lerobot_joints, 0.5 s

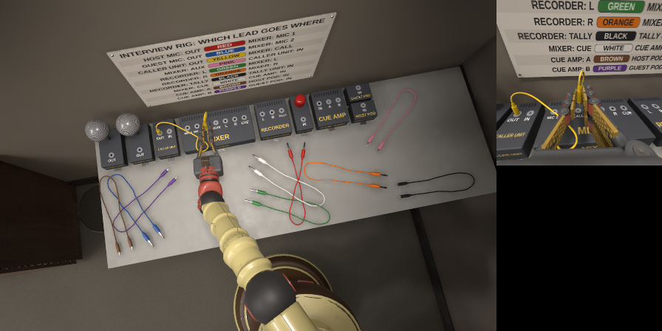R joints -42 4 88 50 -140 47 -26, 687 413 141, 95 22 -21, 23 -97 4, 10. Torso joints 201. Base. Camera 327 219 1294, 21 3 -98, 11 -99 -1
{"j1.pos": -41.8, "j2.pos": 4.3, "j3.pos": 87.8, "j4.pos": 50.4, "j5.pos": -139.6, "j6.pos": 46.6, "j7.pos": -26.0, "grip.pos": 8, "t1.pos": 200.6, "forward.pos": 0.0, "left.pos": 0.0, "turn_left.pos": 0.0}

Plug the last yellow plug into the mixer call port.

{"j1.pos": -39.0, "j2.pos": 19.3, "j3.pos": 82.0, "j4.pos": 46.8, "j5.pos": -153.4, "j6.pos": 57.5, "j7.pos": -13.7, "grip.pos": 0, "t1.pos": 194.7, "forward.pos": -0.1, "left.pos": 0.1, "turn_left.pos": 0.0}
